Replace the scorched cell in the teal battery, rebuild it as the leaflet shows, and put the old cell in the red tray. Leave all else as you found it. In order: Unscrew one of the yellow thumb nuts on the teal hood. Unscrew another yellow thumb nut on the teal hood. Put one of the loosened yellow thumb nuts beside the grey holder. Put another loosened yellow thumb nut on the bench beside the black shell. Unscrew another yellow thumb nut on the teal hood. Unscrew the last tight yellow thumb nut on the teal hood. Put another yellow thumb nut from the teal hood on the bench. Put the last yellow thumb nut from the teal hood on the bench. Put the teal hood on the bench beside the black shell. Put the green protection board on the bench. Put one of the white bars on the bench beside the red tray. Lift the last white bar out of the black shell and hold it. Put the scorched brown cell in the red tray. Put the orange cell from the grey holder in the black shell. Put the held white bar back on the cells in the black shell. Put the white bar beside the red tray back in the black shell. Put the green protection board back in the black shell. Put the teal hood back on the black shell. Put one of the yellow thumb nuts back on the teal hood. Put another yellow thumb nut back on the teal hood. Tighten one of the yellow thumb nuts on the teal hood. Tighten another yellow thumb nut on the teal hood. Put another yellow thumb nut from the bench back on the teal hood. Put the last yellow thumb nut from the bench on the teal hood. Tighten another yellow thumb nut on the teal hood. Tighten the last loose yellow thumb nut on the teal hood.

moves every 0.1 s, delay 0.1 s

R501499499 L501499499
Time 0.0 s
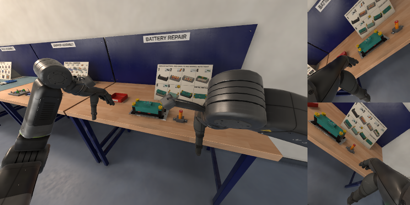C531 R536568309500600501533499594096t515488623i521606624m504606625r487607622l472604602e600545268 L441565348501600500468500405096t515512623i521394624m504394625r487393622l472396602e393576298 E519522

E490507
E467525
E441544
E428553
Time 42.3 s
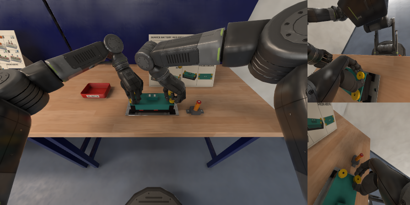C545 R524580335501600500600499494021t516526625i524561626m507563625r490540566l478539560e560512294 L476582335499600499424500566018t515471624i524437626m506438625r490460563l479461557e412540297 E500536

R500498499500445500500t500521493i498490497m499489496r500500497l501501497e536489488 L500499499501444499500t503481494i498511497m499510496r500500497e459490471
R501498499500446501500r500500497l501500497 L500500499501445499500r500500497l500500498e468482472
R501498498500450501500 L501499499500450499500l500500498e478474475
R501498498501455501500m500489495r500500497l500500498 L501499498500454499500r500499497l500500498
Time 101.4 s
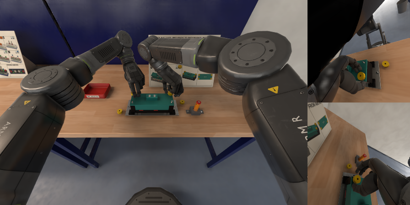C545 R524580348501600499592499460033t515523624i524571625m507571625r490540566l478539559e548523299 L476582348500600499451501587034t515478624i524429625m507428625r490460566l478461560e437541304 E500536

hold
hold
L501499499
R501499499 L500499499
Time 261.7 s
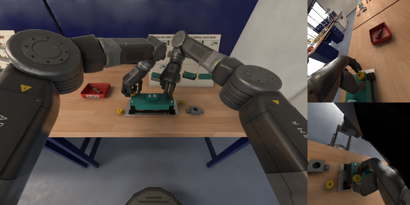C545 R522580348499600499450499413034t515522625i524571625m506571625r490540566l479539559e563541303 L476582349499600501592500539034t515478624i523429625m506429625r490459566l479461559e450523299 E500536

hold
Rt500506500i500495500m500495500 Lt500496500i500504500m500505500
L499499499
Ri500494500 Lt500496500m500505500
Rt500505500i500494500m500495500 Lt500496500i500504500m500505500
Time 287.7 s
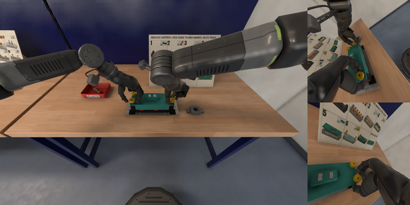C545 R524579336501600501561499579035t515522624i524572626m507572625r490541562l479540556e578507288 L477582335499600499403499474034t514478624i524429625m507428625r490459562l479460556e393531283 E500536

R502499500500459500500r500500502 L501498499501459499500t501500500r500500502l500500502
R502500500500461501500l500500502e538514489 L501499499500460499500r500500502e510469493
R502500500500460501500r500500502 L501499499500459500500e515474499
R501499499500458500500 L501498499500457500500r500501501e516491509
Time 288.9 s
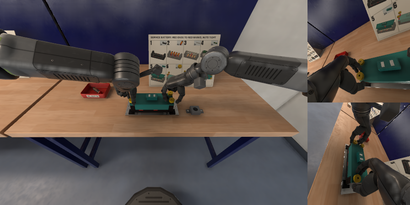C545 R522579336499600501408499539034t515522624i524572625m507572625r490541566l479540559e608530283 L476582336501600501550500413034t515478624i524429625m507429625r490460566l479461560e415511288 E500536

R499500499500447500500 L499500499499447500500
R499500500500444500500 L500499500500444500500e543505513
R499500499500442500500 L500500499500443500500
R498499499500442499500e446504526 L499500498499443500500e534509510
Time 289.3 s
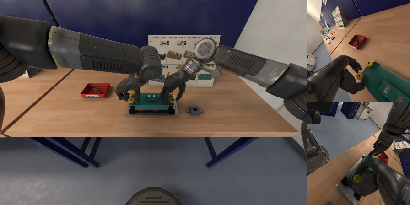C545 R521580336499600500406499467034t515522624i524572625m507572625r490541566l479540559e598540292 L476582337501600501595500470034t515478624i524429625m507429625r490460566l479461560e432511293 E500536

R498499498500447499500 L499499498499448500500e528507506
R499498498500468499500 L500498499500469500500
L500499499500489500500
hold
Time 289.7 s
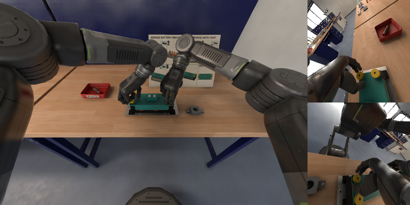C545 R521580334498600498449498414034t515522624i524572625m507572625r490541566l479540559e580541300 L476582336500600501593500538034t515478624i524429625m507429625r490460566l479461560e444513295 E500536

hold
L499499499
Ri500499500 Li500499500
Rt500505500i500495500m500495500 Lt500496500i500504500m500504500
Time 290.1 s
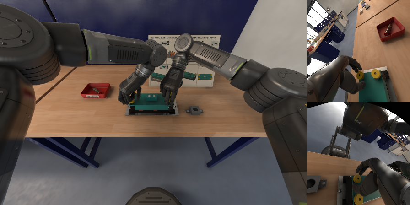C545 R521580335499600499450498414034t515522624i524572625m507572625r490541566l479540559e580541300 L476582336500600501592500539034t515478624i524429625m507429625r490460566l479461560e443514296 E500536

hold
R499500499i500494500m500495500 Lt500496500m500505500
Rt500504500i500494500m500495500 Lt500497500i500504500m500505500
R499499499500499500500t500504500i500494500m500495500 Lt500497500i500504500
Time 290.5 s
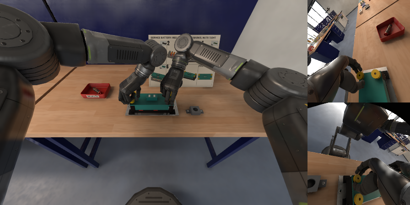C545 R521580335499600499449499414025t515527624i524567626m507567625r490541566l479540559e579541300 L475582336500600501592500539027t515474624i524432625m507433625r490460566l479461560e443514296 E500536

Rt500501500i500494500m500495500 L499499499t500497500m500505500
Ri500499500m500499500 Lt500497500m499500500
R500499499t500510497i499496498m499496498r500500498l500500499 Lt499500500i499500500m500501500
R500499499501515500500t501518495i498492497m499493497r500500497l500500497 L500499499500514500500t500492498i499503499m500504498r500499499l500500499
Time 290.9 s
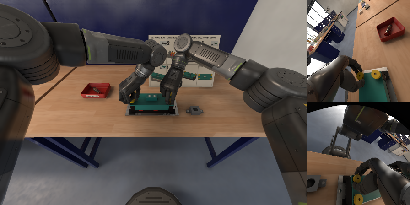C545 R521580335499600499450498413021t516527625i524562626m507563626r490541566l479540559e579541301 L475582336500600501592500539022t515472624i524435625m506436626r490460566l479461560e443514296 E500536

R500499499501537499500t502522492i498490496m499490495e534499488 L500499499500537500500t501484495i499507498m500508497r500500497l500500497
R500498499500552500500t502520493m500491496r500500497 L500498499501552500500t502479493i499510497m499510496
R500498498500557501500t502520494i498489497m500490496r500500497l501500498e549494476 L500498499501556500500t502481494r500500497l501500497e474485488
R500498499500557501500i498489496l501501498 L499498499500556500500i499510497m500510496r500500497l501499497
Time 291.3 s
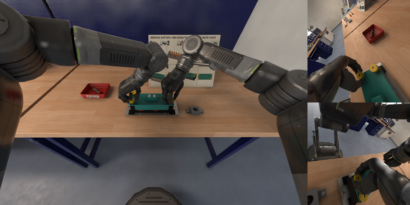C545 R521580335500600500418500443017t515530624i524562625m506563625r491541563l479540557e591541296 L476582336500600501600500495018t516469624i523436625m506437625r490460564l479461557e438510293 E500536

R500498499500555500500t503520494r499500497l501501498e536484473 L499498499500555500500t501482494r500500497e463493487
R500498499500552500500r499500497l500500498e526476475 L499498499500551500500t500482494r500500497l500500498
R500498499501546501500e517470479 L499498499501546500500r500500497l500500498
R500498499501542501500t504520494r500501497l500500498 L499499499501541500500
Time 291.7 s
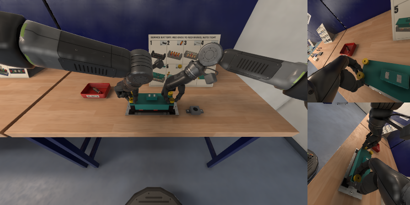C545 R522580336500600500402500520017t514530624i524561625m506563625r490541560l479540554e606534285 L476582336501600500566500425017t517470624i524437625m506438625r490460560l479460554e423506288 E500536

R500498499501540500500 L500499499500539500500
R500498499501540500500 L500499500500539500500t499481494r500499498l500499498
R500498499500540500500t504520493r500501498l500501499e486469496 L500499500500540500500e465515487
R500499499500542500500e482479503 L499499499500541500500
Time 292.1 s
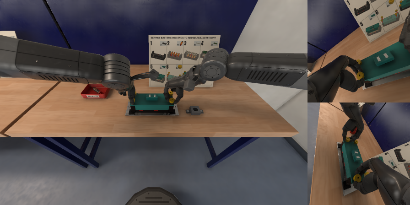C545 R522580337499600501430499572017t514531624i524562625m506563625r490541557l479540552e607521279 L477582336501600500512500401017t516470624i524437625m506438625r491460558l479460553e407511284 E500536

R499499499500544500500 L499499499500543500500r499499499l500499499
R499499500500545500500 L499499499500544499500
R500499500500543500500 L499499499500542499500
R500499500500541499500 L500500499500540500500r500498499
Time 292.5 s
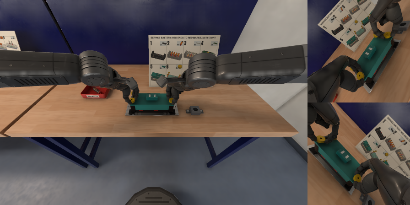C545 R523580337499600501485499599017t514531624i524562625m506563625r490542556l478541551e598513282 L477582336500600500451500413017t516470624i524438625m506438625r490459556l478459551e394519279 E500536

R500499499500540499500e461487512 L500500499500540500500
R500499499500541499500 L500499499499541500500
R500499499500543500500 L500499498499542500500
R501499499499547500500e457497512 L500499498500547500500
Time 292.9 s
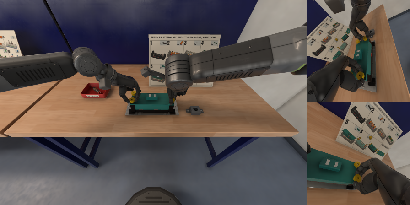C545 R524580336500600502543498590017t514530624i524562625m506563625r490542556l478541551e583508287 L477582335500600499411500454017t516469624i524437625m506437625r490457556l478459551e391529281 E500536

R501499499499551500500 L500499498500551500500
R501499499499554499500 L501500498500555500500
R501499499500557500500e461512512 L501500499500557500500e543511530
R501499499500558500500t505520493i498489497r500501500l500501499 L501500499500557500500
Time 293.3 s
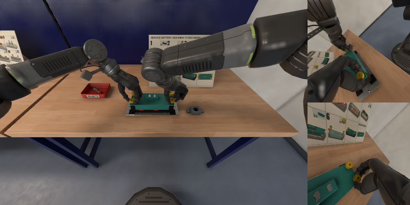C545 R524580335501600501592499539017t515530624i524561625m506562625r490542556l478541551e567509292 L476582335500600499403500524017t515469624i524437625m506437625r490457556l478459551e400539290 E500536

R501499499500557500500 L501500499500557501500e552502524
R501499499499542500500 L501500498500543501500
R501499499499521500500 L501499498500521501500
hold
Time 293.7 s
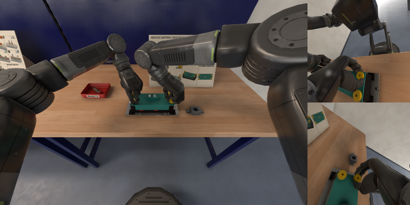C545 R523580334502600500594499465017t515530624i524562626m506562625r490543556l478542551e556515295 L476582335500600499446501584017t515469624i524437625m506437625r490457556l478459551e418540300 E500536

R500499498
hold
hold
hold
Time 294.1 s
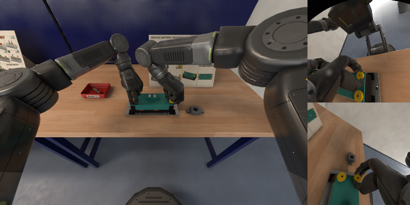C545 R523580334502600500592498461017t516530624i524562626m506562625r490543556l478542551e556515296 L476582335500600499450501587017t515469624i524437625m506437625r490457556l478459551e420540300 E500536

R501499498
hold
Rt502520493i498488496
hold
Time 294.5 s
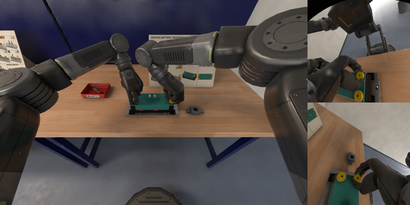C545 R523580334501600499592498461017t517530624i525561626m506561625r490543556l478542551e556515296 L476582335500600499450500586017t515469624i524437625m506437625r490457556l478459551e420540300 E500536

hold
R501498498t501515495i498492497m500494497 L500500499t501487496i499506498m500507497
Rt500504499i499498499m500498499 Lt500496499i500502499m500502499
Rt500499500i500501500m500501500 Lt500501500i500499500m500499500
R501498499500496500500t500499500i500502500m500502500 L500500499500497500500t500501500i500499500m500499500
R501498499500477501500t500499500i500502500m500502500 L501500499500478500500t500502500i500498500m500498500
R501499499500456501500t500499500i500503500m500503500e516485492 L501499499501456500500t500502500i500498500m500498500e461498484
R501499498501446500500t499495500i500508500m500507500r500499502l500499501 L500498499501445500500t500506500i500494500m500494500r500501502l500501501
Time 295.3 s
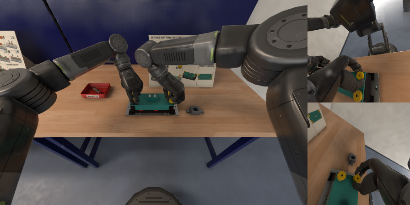C545 R524580334501600499597499474022t517527624i524563625m506564625r490543556l478542551e557514295 L476582335499600499439500579022t515472624i525435625m507435625r490457556l478459551e416541299 E500536

R501498497501444500500t498493500m500507500r500500504l500499503 L500497498500443500500i499494500r500502504l500501503e455491473
R501498498500444500500t498495500i499505500r500499504l500499505 L501497498500443499500l501502507
R501499499500446500500t499499500r500498506l501499503e538494488 L502498499501446499500r500501506e469482471
R501500500500451500500r500498505l501497504 L502498499501450499500l500500503e478474475
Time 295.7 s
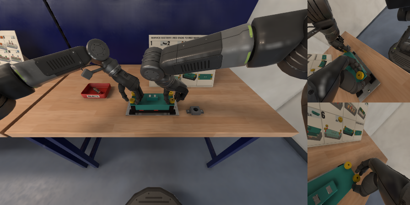C545 R524580335501600501585499552035t516521624i524571625m506571625r490542559l478541553e570508291 L476582335499600499401499510033t515477624i524429625m507429625r490459559l478460554e398537289 E500536

R501499500500455500500r500499505l501498503 L501498499501454499500r500501504l500500502
R501499499500458500500r500500502l500499504 L501498499501457499500r500501503l500500502
R501499499500459501500r500500502l500500502e539511489 L501498499500459499500r500500502e504469489
R501499499500461501500l500500502 L502498499500460500500r500500502
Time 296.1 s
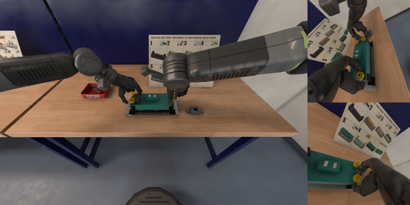C545 R524580336501600501533499594034t515522624i524571625m506571625r490540565l479539558e586509286 L476583335500600499416500445034t515477624i524429625m507429625r490460564l478461558e391526280 E500536

R502500499500460500500 L501498498500460500500e514475499
R501500499500458500500 L501499498500458500500e517487507
R501499500500456501500 L501498500500455500500
R501499500500458501500e523520493 L501498500501456500500
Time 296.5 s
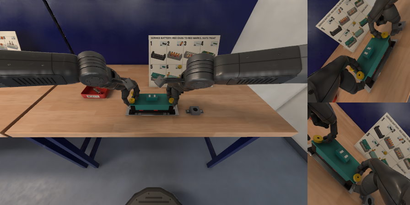C545 R523580336501600501474499596034t515522624i524571625m506571625r490540566l478539560e601515282 L477582336501600499461500408034t515478624i524429625m507429625r490460566l479461559e396516279 E500536

R501499500500460501500 L500499500501458500500
R500498499500461501500e512530504 L500499499500460500500
R501499499500459500500 L500500499499459500500e540486513
R501500500500459500500 L500499499499459500500
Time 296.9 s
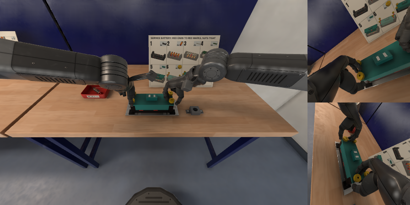C545 R522580337499600501424499564034t515522624i524571625m506571625r490540566l478539560e609526281 L476582336502600501522500402034t515478624i524429625m507429625r490460566l479461559e409510284 E500536

R500499500500457500500 L500499499499457500500
R499499499500452500500 L500499499499452501500
R499499499500447500500e471518525 L500500499500448501500e544503514
R499499500500444500500 L500500499500445500500
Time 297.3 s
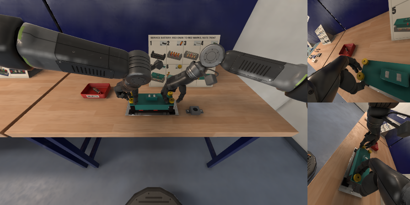C545 R522580336499600500400499506034t515522624i524571625m506571625r490540566l478539560e605537287 L476582337501600501576500436034t515478624i524429625m507429625r490460566l479461559e426507290 E500536

R499499500500443500500e452507528 L500499499500443500500
R498500499500443499500 L499499498499443500500
R498499498500448499500 L500499498500448500500e523515510
R499499498500468499500 L499499499500469500500
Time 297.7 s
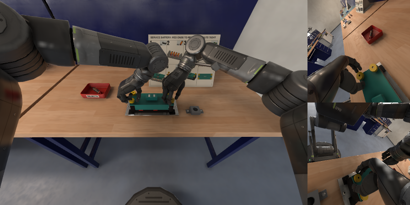C545 R522580335498600499428498431034t515522624i524571625m506571625r490540566l478539560e587541298 L475582336500600501599500512034t515478624i524429625m507429625r490460566l479461559e440512295 E500536

hold
L500499498
hold
hold
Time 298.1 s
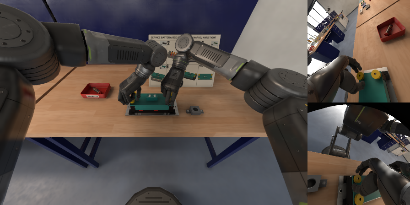C545 R522580334498600499450498413034t515522624i524571625m506571625r490540566l478539560e580541300 L475582336499600501592500539034t515478624i524429625m507429625r490460566l479461559e443514296 E500536

hold
R499499500
hold
R499499499
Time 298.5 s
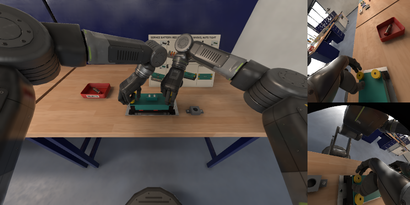C545 R522580335499600499450498414034t515522624i524571625m506571625r490540566l478539560e580541300 L476582336499600501592500539034t515478624i524429625m507429625r490460566l479461559e443514296 E500536

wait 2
Rt500501500i500499500 Li500499500
R499499499t500505500i500495500m500496500 Lt500496500i500503500m500504500
hold
Rt500505500i500495500m500496500 Lt500496500m500504500
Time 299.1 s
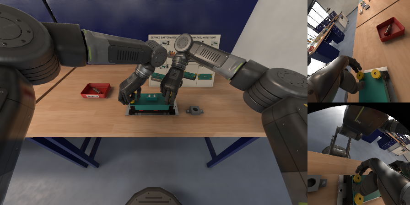C545 R521580335499600499450499414029t515524624i524568626m506569625r490540566l478539560e579541300 L476582336499600501592500539031t515476624i524429625m507431625r490460566l479461559e443514296 E500536

Rt500504500i500495500m500495500 Lt500496500i500503500m500504500
Rt499504500i500495500 L500498499i500503500m500504500
Rt499504500i500494500m500495500 Lt500497500m500504500
Rt500501500i500498500m501500500 Lt500496500i500503500m500502500
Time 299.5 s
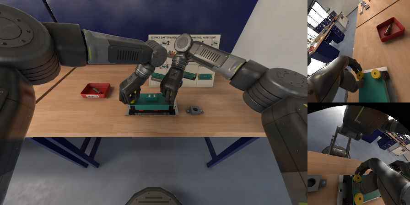C545 R521580335499600499450499414021t515528625i524564626m506565625r490540566l478539560e579541300 L476582336499600501592500539023t515472624i524433625m507435625r490460566l479461559e443514296 E500536

R500499499500503500500t501509497i499495498m500497498r500500499l500500499 L499499499500503500500t500501500i500503501m500499500
R500499499500523500500t502517495i498492497m500493497r500500497l501500497e521499493 L499499499500523500500m500499500
R500499499500544500500t502522492i498489496m499490496 L499499499500544499500t500499500i500499500m500501500
R500498499501555500500r500500497l501501497e549496478 L500499498500555499500t501490498i499502499m500505499r500500499
